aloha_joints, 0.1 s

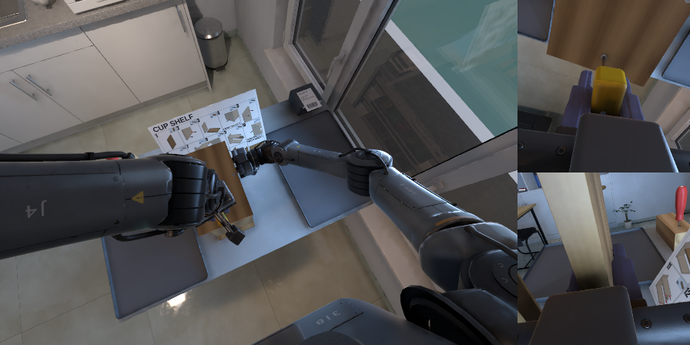R joints 42 20 -84 47 -8 62 37, 506 11 220, 3 100 1, 100 -3 0, 20. L joints 135 0 -133 127 -32 15 -144, 330 34 417, 0 0 -100, 15 -99 0, 26. Torso joints 657. Base. Camera 209 -21 962, 30 -13 -94, -40 -92 0
[2.354, -0.004, -2.329, 2.217, -0.559, 0.268, -2.519, 0.27, 0.736, 0.349, -1.472, 0.820, -0.132, 1.079, 0.653, 0.21, 0.657, 0.000, 0.000, 0.000]

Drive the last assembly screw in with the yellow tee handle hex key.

[2.364, 0.003, -2.321, 2.218, -0.565, 0.286, -2.510, 0.00, 0.741, 0.347, -1.478, 0.818, -0.135, 1.083, 0.654, 0.00, 0.657, 0.000, 0.000, 0.000]
